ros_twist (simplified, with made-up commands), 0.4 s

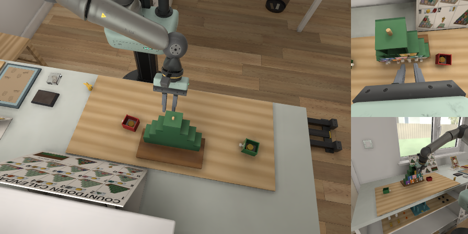R 489 287 149, 47 1 -88, 2 -100 0, 22. Base. Camera 855 366 819, -45 -7 -89, -18 98 2

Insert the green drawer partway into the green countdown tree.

twist: {linear: {x: -0.094, y: 0.120, z: 0.042}, angular: {x: 0.00, y: 0.00, z: 0.52}}
gripper: {position: 0.063}
cmd_vel: {linear: {x: 0.000, y: 0.000}, angular: {z: 0.000}}
